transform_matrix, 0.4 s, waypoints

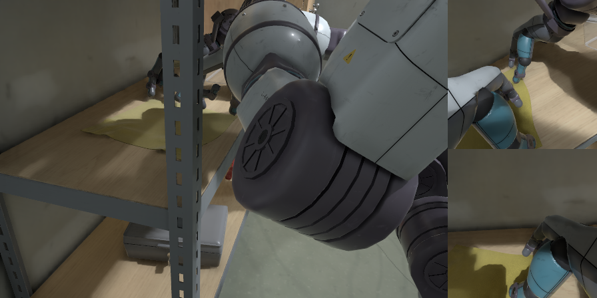R 730 -274 477, 7 66 -75, 99 -12 0, 38, tips 21 18 153, 21 98 155, 9 54 93. L 577 -237 476, -3 -17 -98, -99 11 1, 39, tips 21 -17 153, 22 -99 155, 8 -54 93. Camera 359 517 757, 22 -86 -45, -96 -27 4
right matrix: 0.090 0.993 0.075 0.730 0.746 -0.117 0.656 -0.274 0.660 -0.003 -0.751 0.477; gripper: 0.038; thumb: 0.021 0.018 0.153; index: 0.021 0.098 0.155; middle: 0.009 0.054 0.093
left matrix: -0.106 -0.994 -0.027 0.577 -0.979 0.109 -0.174 -0.237 0.176 0.008 -0.984 0.476; gripper: 0.039; thumb: 0.021 -0.017 0.153; index: 0.022 -0.099 0.155; middle: 0.008 -0.054 0.093

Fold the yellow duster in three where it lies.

right matrix: 0.043 0.998 0.035 0.733 0.751 -0.056 0.658 -0.274 0.659 -0.003 -0.752 0.460; index: 0.021 0.099 0.155
left matrix: -0.145 -0.989 -0.033 0.576 -0.973 0.148 -0.176 -0.244 0.179 0.007 -0.984 0.460; thumb: 0.021 -0.017 0.154
